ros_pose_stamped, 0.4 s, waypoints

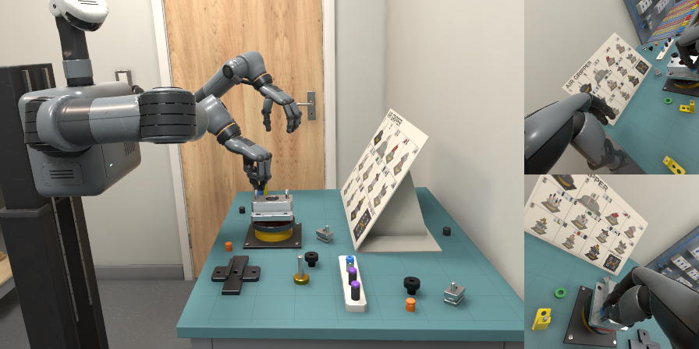R 474 4 127, 5 -4 -100, 94 -34 6, 0, tips 16 40 124, 24 51 125, 6 44 71, -13 41 63. L 515 291 222, 0 0 -100, -91 43 0, 60, tips 17 -8 124, 27 -84 125, 6 -85 125, -16 -85 121. Base. Camera 595 -1046 467, -10 95 -28, 99 9 -6
right_pose: {position: {x: 0.4738, y: 0.0044, z: 0.1266}, orientation: {x: 0.819, y: 0.573, z: 0.008, w: 0.030}}
right_gripper: {position: 0.0000}
right_thumb: {thumb_x: 0.0163, thumb_y: 0.0404, thumb_z: 0.1238}
right_index: {index_x: 0.0238, index_y: 0.0507, index_z: 0.1248}
right_middle: {middle_x: 0.0056, middle_y: 0.0441, middle_z: 0.0711}
right_ring: {ring_x: -0.0132, ring_y: 0.0406, ring_z: 0.0632}
left_pose: {position: {x: 0.5149, y: 0.2914, z: 0.2219}, orientation: {x: 0.536, y: -0.844, z: 0.002, w: 0.001}}
left_gripper: {position: 0.0595}
left_thumb: {thumb_x: 0.0169, thumb_y: -0.0085, thumb_z: 0.1241}
left_index: {index_x: 0.0270, index_y: -0.0844, index_z: 0.1248}
left_middle: {middle_x: 0.0056, middle_y: -0.0846, middle_z: 0.1249}
left_ring: {ring_x: -0.0160, ring_y: -0.0847, ring_z: 0.1209}
base: {forward: 0.0000, left: 0.0000, turn_left: 0.000}

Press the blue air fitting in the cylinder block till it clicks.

right_pose: {position: {x: 0.4729, y: 0.0042, z: 0.1126}, orientation: {x: 0.819, y: 0.573, z: 0.005, w: 0.029}}
right_thumb: {thumb_x: 0.0182, thumb_y: 0.0541, thumb_z: 0.1188}
right_index: {index_x: 0.0228, index_y: 0.0374, index_z: 0.1193}
right_middle: {middle_x: 0.0056, middle_y: 0.0442, middle_z: 0.0668}
right_ring: {ring_x: -0.0132, ring_y: 0.0411, ring_z: 0.0597}
left_pose: {position: {x: 0.5153, y: 0.2915, z: 0.2217}, orientation: {x: 0.536, y: -0.844, z: 0.002, w: 0.002}}
left_gripper: {position: 0.0591}
left_thumb: {thumb_x: 0.0168, thumb_y: -0.0088, thumb_z: 0.1241}
left_index: {index_x: 0.0275, index_y: -0.0852, index_z: 0.1248}
left_middle: {middle_x: 0.0056, middle_y: -0.0853, middle_z: 0.1249}
left_ring: {ring_x: -0.0165, ring_y: -0.0851, ring_z: 0.1209}
